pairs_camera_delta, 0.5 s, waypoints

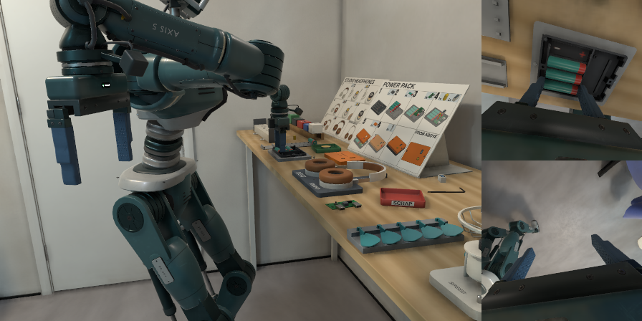R -196 4 532, 4 97 24, -27 25 -93, 110. L 154 -53 1484, 4 97 25, 17 24 -96, 64. Base. Camera 1200, -4 -97 -24

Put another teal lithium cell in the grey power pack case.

R: position x=+0 y=+0 z=+0 | L: position x=+0 y=+1 z=+0 rotation rx=+0.1 ry=-0.1 rz=-0.1 grip=+12 | base forward=+0 left=+0 turn_left=+0.0
